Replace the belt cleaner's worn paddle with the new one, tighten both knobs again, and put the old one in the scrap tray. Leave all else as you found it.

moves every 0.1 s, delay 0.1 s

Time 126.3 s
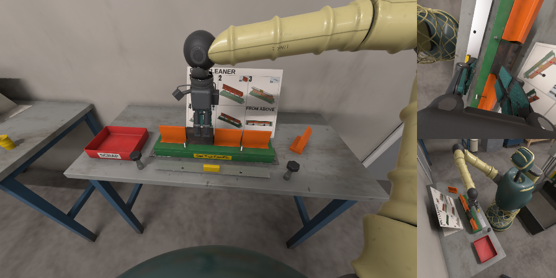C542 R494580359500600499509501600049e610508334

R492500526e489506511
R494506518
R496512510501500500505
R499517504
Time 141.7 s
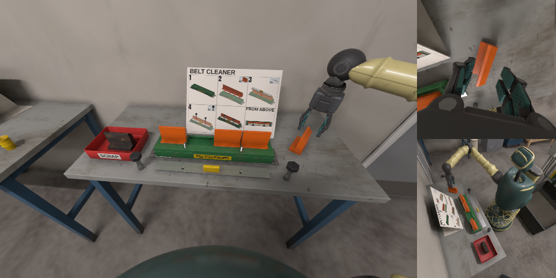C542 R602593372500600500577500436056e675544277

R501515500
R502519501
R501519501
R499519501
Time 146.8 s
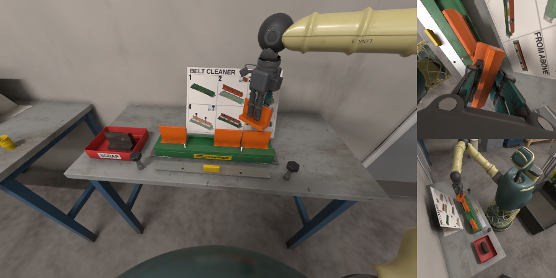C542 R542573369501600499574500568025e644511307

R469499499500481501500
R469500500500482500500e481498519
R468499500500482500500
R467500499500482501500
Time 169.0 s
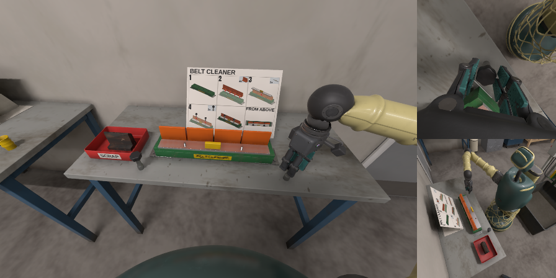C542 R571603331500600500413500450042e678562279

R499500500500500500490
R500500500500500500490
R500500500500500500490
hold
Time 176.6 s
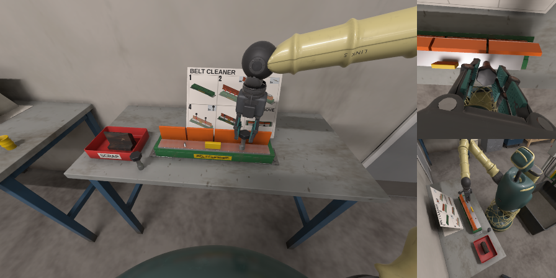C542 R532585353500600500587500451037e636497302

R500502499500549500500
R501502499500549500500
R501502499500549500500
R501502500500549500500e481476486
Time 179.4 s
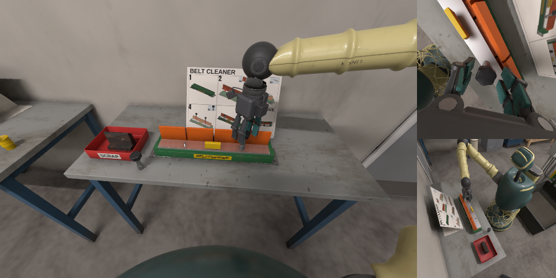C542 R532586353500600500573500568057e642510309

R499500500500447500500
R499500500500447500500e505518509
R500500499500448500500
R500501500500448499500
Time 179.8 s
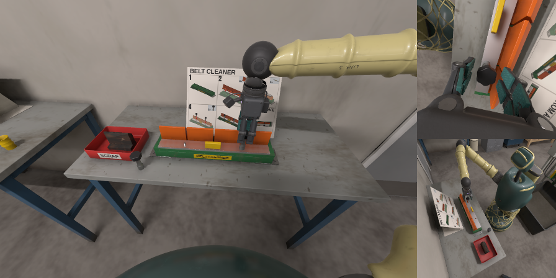C542 R531586353500600500503500600057e644518312

R499500500500447499500
R499499500499448500500
R500500500499448500500e504516507
R500500500500448500500
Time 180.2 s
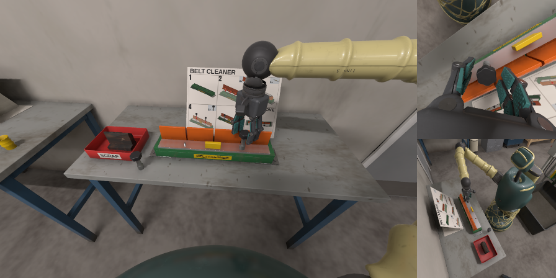C542 R531586353500600500425500566057e646525316

R500500500500447500500
R500500499500448500500
R500501499500448500500
R499501500500447500500e501514507
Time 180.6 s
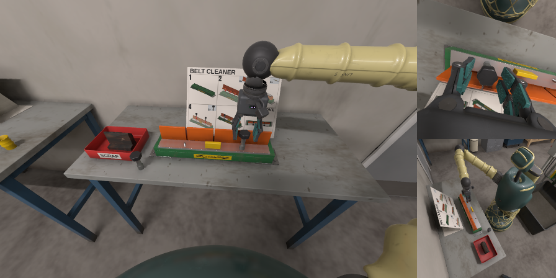C542 R532586353500600500400500502057e647529318

R499500499500452500500
R499499499500472500500
hold
R499500500
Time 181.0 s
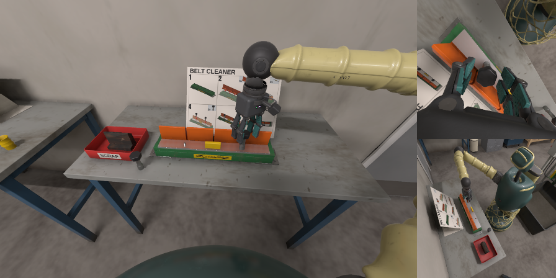C542 R531586352500600500414500450057e647534320

R500500500500500500460
R500500500500500500460
R499500500500500500460
R500500500500500500490
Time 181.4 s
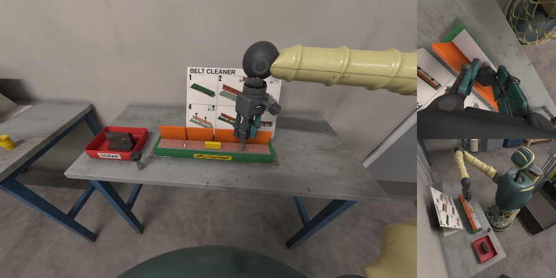C542 R532586352500600500414500450038e647534320

R500500500500500499490
R500500500500500499490
hold
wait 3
R500501500500508500500
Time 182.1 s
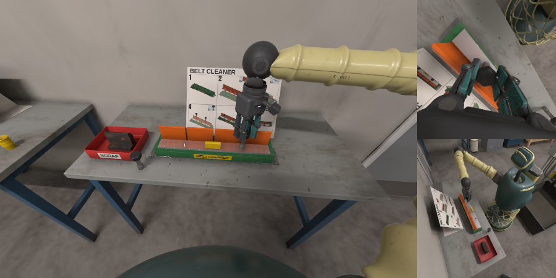C542 R532586352500600500414500450037e647534320

R500501500500518500500
R500501500500531500500
R500500500500541500500
R500500501500546499500e499491496
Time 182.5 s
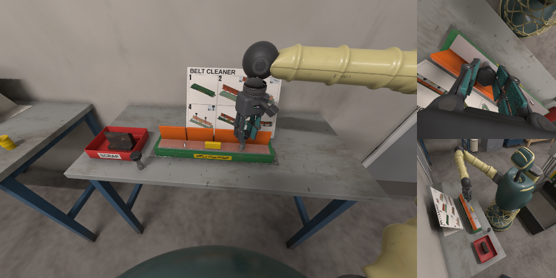C542 R531586352500600500404500473037e647532319

R501500501500547499500
R501500501500547500500
R501500500500548499500
R501500501500548499500
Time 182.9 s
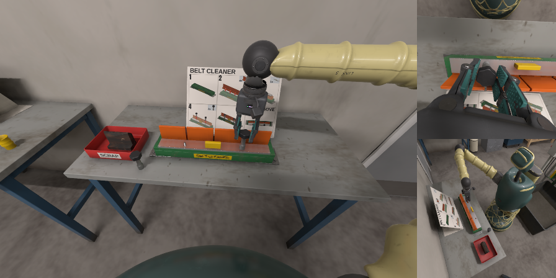C542 R531585353500600500413500549037e646525316

R501500501500548499500e498490496
R501500500500547499500
R502501500500548499500
R502501500500548499500
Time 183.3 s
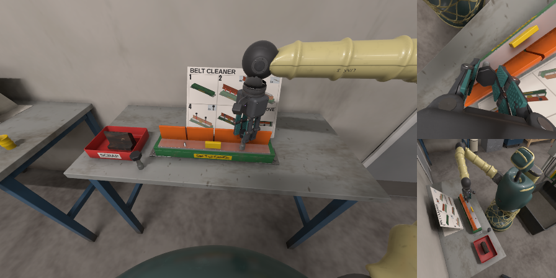C542 R531585353500600500466500594037e645521314

R502501500500548500500
R502501499499548500500
R502501499499545499500e496488495
R501502499499536499500
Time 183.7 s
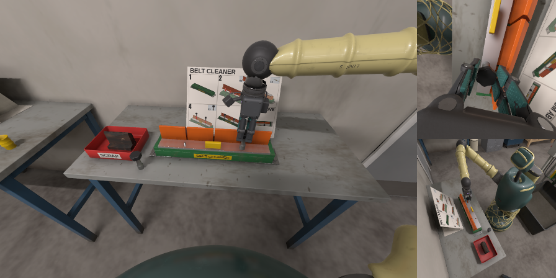C542 R531585354499600500527500596037e644516311

R501502499499527499500
R501502499499532499500
R501501499499541500500
R501501498499546500500
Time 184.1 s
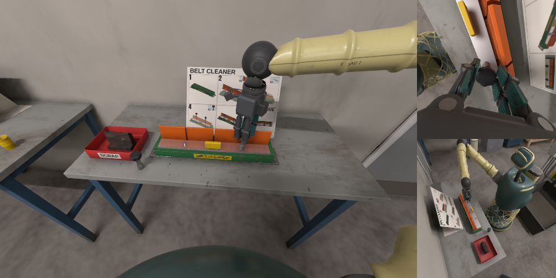C542 R531585354500600500570500571037e643512309

R501501498499547500500e495486493
R501501498499548500500
R501501498499548500500
R501501497499548500500
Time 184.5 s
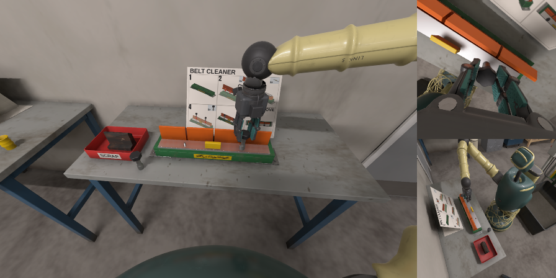C542 R532586354500600501600500501037e639503305

R501501497499547500500
R501501497499547500500e491482489
R500501497500548500500
R500501497500547500500
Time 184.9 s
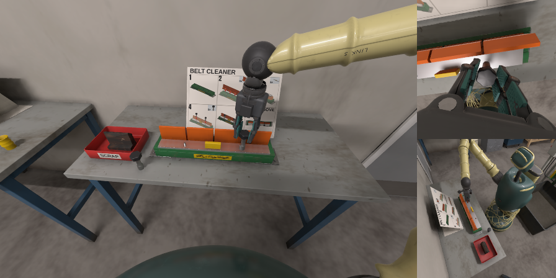C542 R532586353500600500576500435037e634494300

R500501497500547500500
R500501498500547500500
R500500498500544500500e483478487
R500500498500529500500
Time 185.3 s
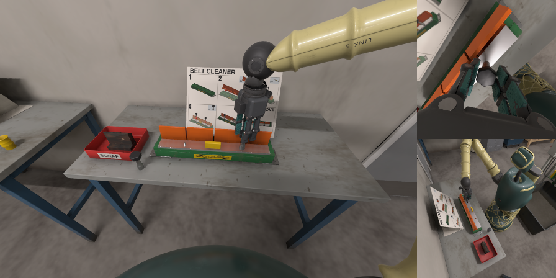C542 R532586353499600500525501403037e629486295

hold
hold
hold
R499500499500500500520
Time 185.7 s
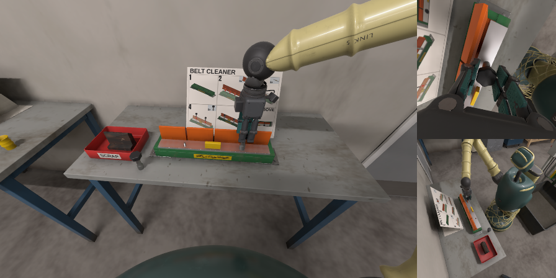C542 R532586352499600501500501400037e626483293

hold
hold
R500500499
R500500500500497500500
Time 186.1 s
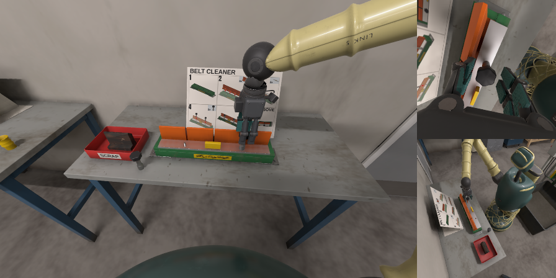C542 R532586352499600501500501400058e626483293

R500499500500491500500
R500499500500479499500
R500500500500462500500
R499501500500451500500
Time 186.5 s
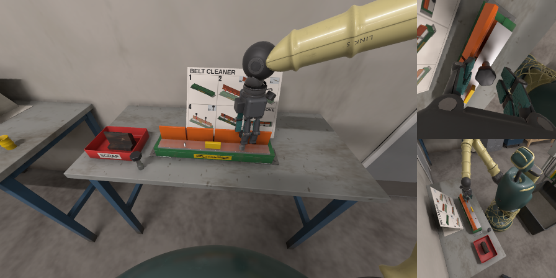C542 R532586352500600500532500405057e630487296

R500501501500448500500
R499500500500448500500e517528516
R499500499500448500500
R500501500500448500500
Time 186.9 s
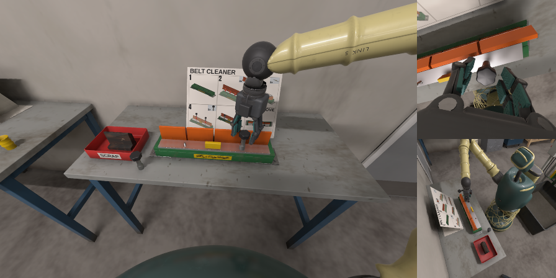C542 R532586353500600500585501447057e636496301

R500500500500447500500
R499500500500448500500
R500500500500448500500
R500500500500448500500e508521511
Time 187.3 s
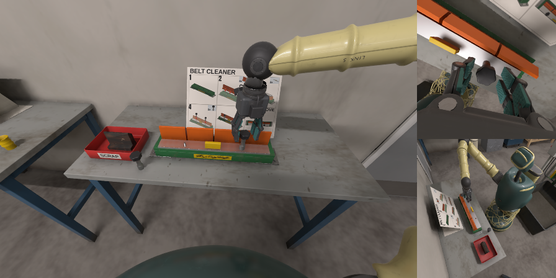C542 R532586353500600500597500524057e640505306

R500500500500448500500
R499500500500448500500
R499500500500447500500
R499500499500448499500
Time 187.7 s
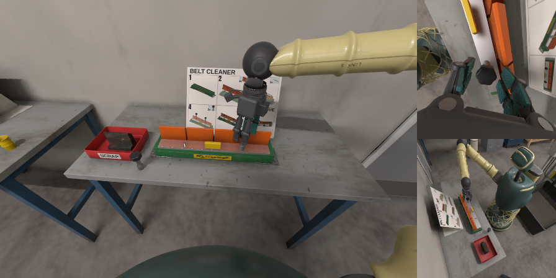C542 R532586353500600500543500590057e644515311

R500500500500448499500e504518509
R500500500500447500500
R500501500499448500500
R500500499500448500500
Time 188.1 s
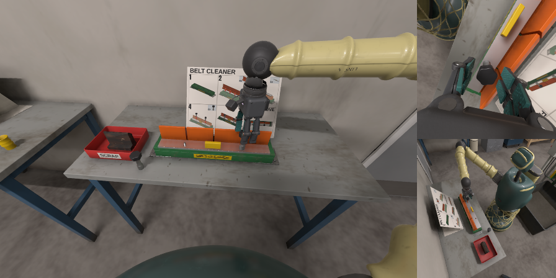C542 R531586353500600500466500594057e645522314

R499500500500448500500
R500500500500448500500
R499500500500448500500
R499500499500447500500e502514508
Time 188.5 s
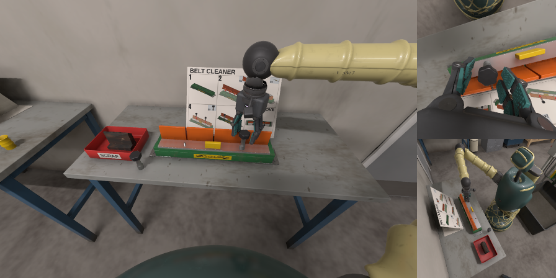C542 R531586353500600500414500551057e646526316

R499500500500448500500
R500501500500448500500
R500500500500448500500
R499499499500460499500
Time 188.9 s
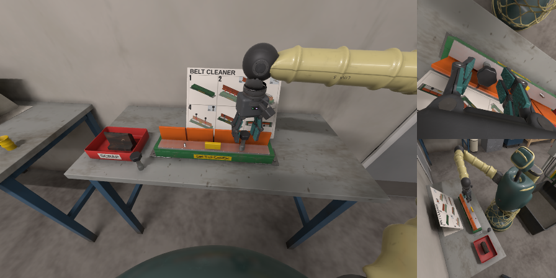C542 R531586352500600500403500475057e647532319

R499500500500480499500
R499500500
hold
R500500500500500500460
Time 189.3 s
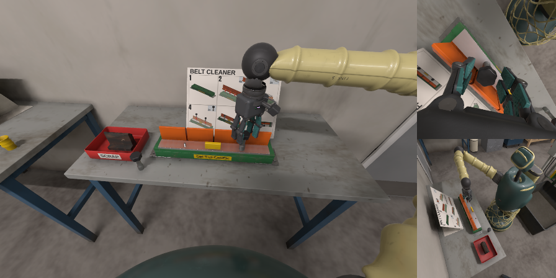C542 R532586352500600500414500449057e647534320

R500500500500500500460
R500500500500501500460
R500500500500501500490
R500500500500500500490
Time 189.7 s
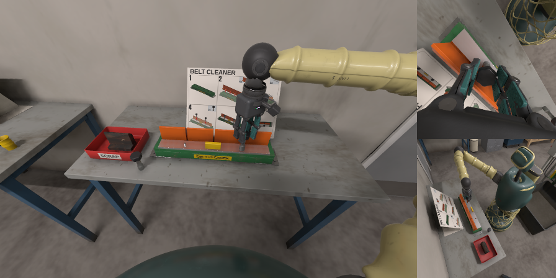C542 R532586352500600500413500450037e647534320

R500500500500500500490e501504500
hold
hold
hold
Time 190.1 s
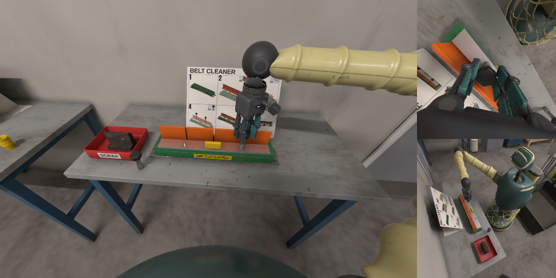C542 R531586352500600500414500450037e647534320

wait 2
R500500500500508500500
R500501500500518500500
R500501500500530500500
R500501500500541500500
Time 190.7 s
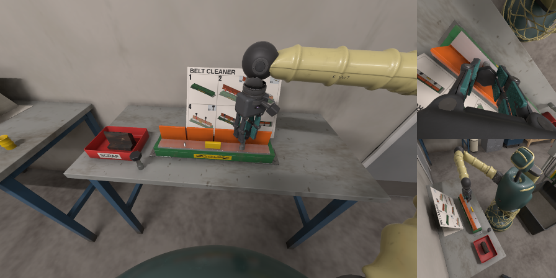C542 R531586352500600500408500461037e647533320

R500501500500546500500
R500501500500548500500e499491496
R500501500500548500500
R501501500500548500500
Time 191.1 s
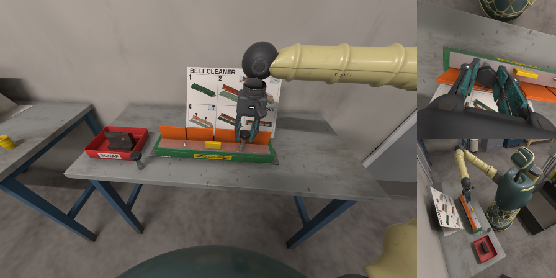C542 R531586353500600500406500533037e646528317

R501501500500548500500
R502500500500548500500
R502500500500547500500e499491494
R502500500500548500500
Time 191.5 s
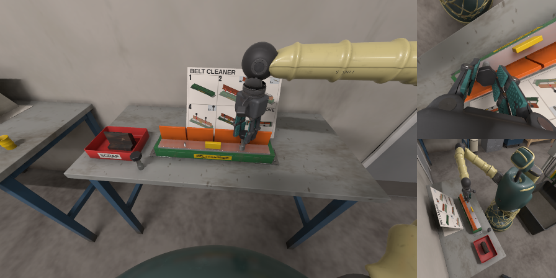C542 R531586353500600500442500582037e646524315

R502500500500548499500
R502500500500548499500
R502500500500548499500
R502500499500546499500e497488494
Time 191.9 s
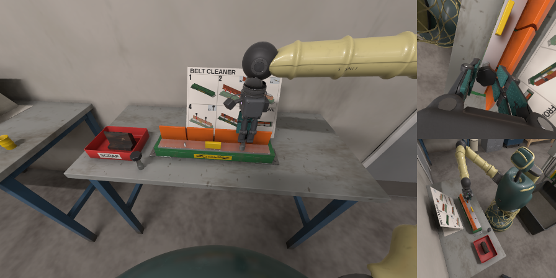C542 R531586353499600500509500600037e645518313

R502500499500536499500
R502500499500527499500
R502500499499532499500
R502500499499542499500
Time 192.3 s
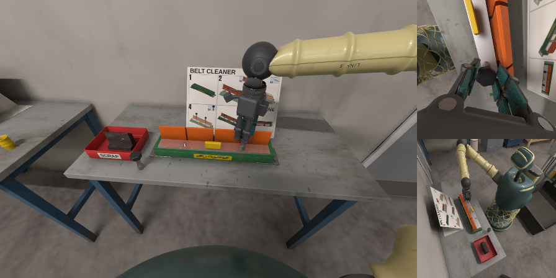C542 R532586354499600500565500576037e643513310

R501500499499546500500
R501500498499547500500
R501500498499547500500e494484492
R501500498499548500500
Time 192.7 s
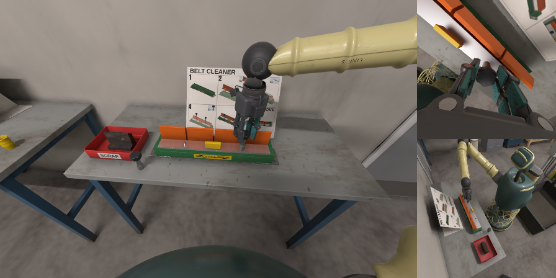C542 R532586354499600500596500527037e641507307

R501500498499548500500
R501500498499548500500
R500500498499548500500e490482489
R500500498500547500500
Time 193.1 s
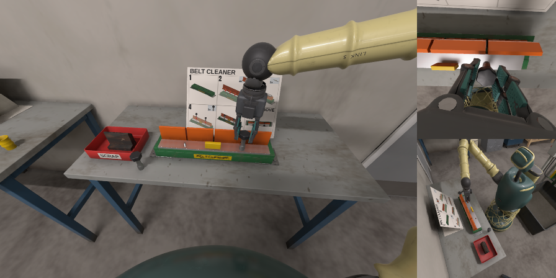C542 R532586353500600500591501458037e637499303

R500500498500547500500
R500500498500548500500
R500500498500548500500e483476487
R499500498500545500500
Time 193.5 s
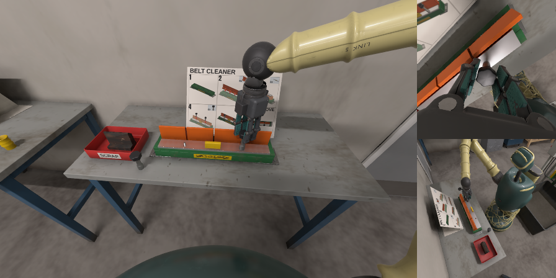C542 R532586353499600500542501409037e631490297

R499500499500528500500
R499500499500510499500
hold
hold
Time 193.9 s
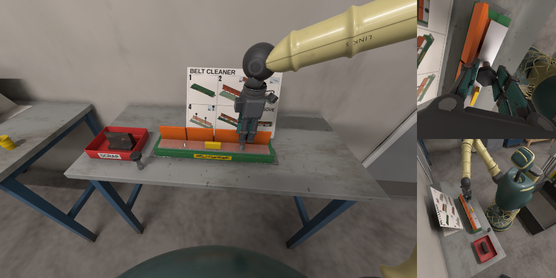C542 R532586353500600501500501400037e626484294

R499500499500500500520
hold
hold
hold
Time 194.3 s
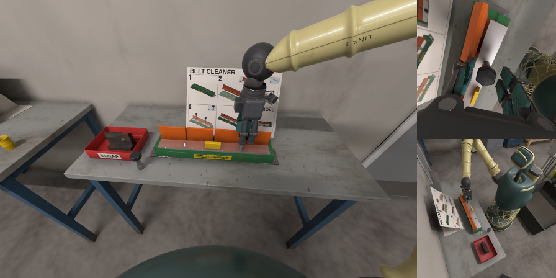C542 R532586352500600501500501400057e626483294

R500500500500499500500
R500499500500494500500
R499499500500486500500
R499499500500471500500
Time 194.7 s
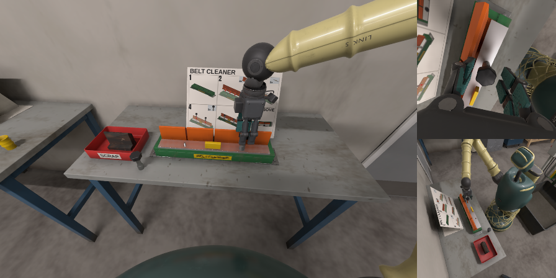C542 R532586352500600501504501400057e627484294

R500500500500456500500
R501501500500449500500e520529516
R501501500500448500500
R500500500500448500500
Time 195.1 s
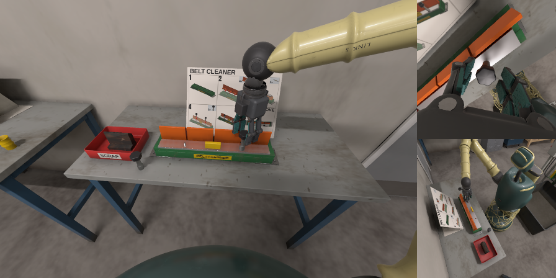C542 R532586353499600500566501425057e635496301

R499500500500448500500
R499500500500448500500
R499500500500448500500e510523513
R499500500500447500500
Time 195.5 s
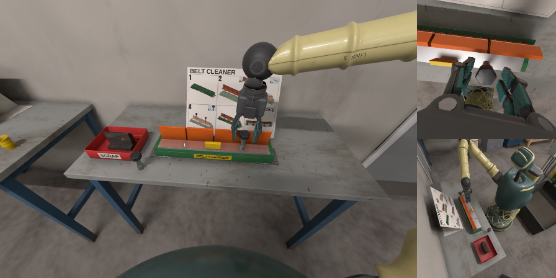C542 R532586353499600500599501484057e639503305

R499501500500447500500
R499501500500448500500
R499500500500448500500
R500500500500448500500e506518509
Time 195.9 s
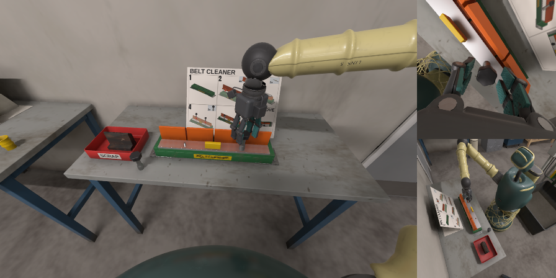C542 R532586353500600500581500559057e642511309

R500500500500448500500
R500500499500448500500
R500500499500448500500
R500500499500447500500e503516507
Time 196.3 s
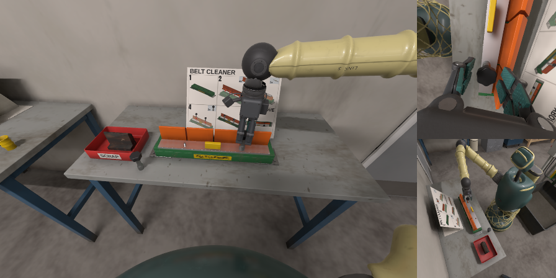C542 R531586353500600500515500599057e645519313

R499500500500448500500
R500499501500448499500
R500499500500447500500
R499500500500448500500e503516507
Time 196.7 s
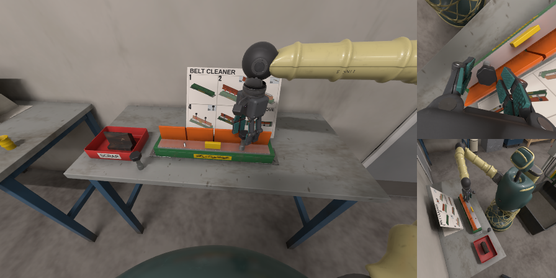C542 R531586353500600500440500580057e646524315

R499501500500448500500
R499501500500447500500
R499500499500448500500
R500500499500448500500
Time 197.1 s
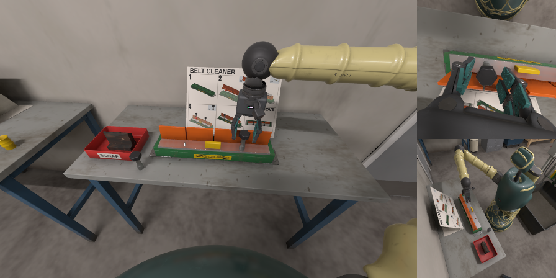C542 R531586353500600500400500504057e647531319

R500500500500451500500
R500500500500469500500
hold
hold
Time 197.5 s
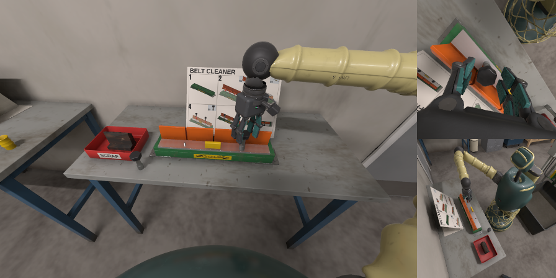C542 R531586352500600500413500451057e647534320

R499500500500500500460
R499500500500500500460
R500500500500500500460
R500500500500500499462
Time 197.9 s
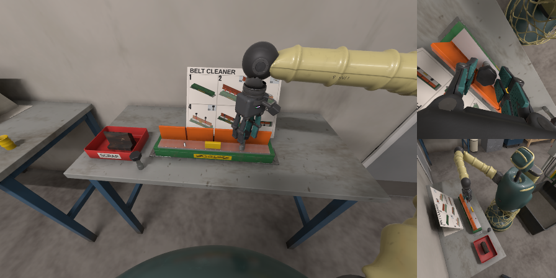C542 R531586352500600500414500450038e647534320

hold
hold
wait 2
R500500500500508500500e500502501
R500500500500518500500
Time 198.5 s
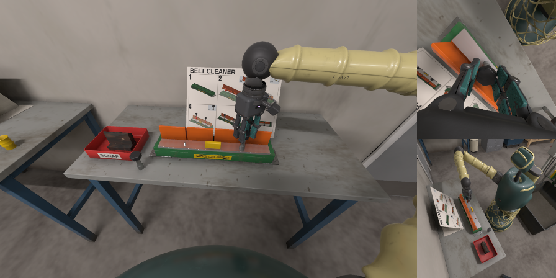C542 R531586352500600500413500451038e647534320

R500500501500531500500
R500500501500541500500
R501500501500546500500
R501500501500547500500
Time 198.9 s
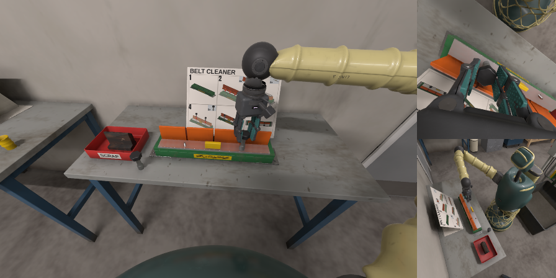C542 R531586353500600500400500498038e647531318

R501500500500548500500e499491496
R501500500500548500500
R501500500500548500500
R501500500500548499500
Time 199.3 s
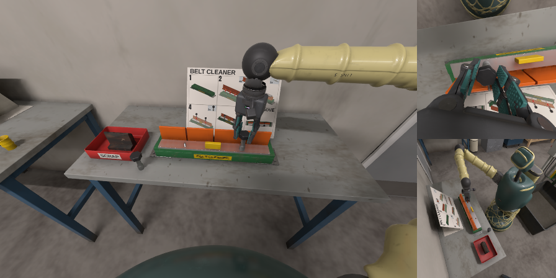C542 R531586353500600500418500557037e647528317

R501500500500548499500
R500500500500547500500
R501500500500547500500e497489495
R501500500500548500500
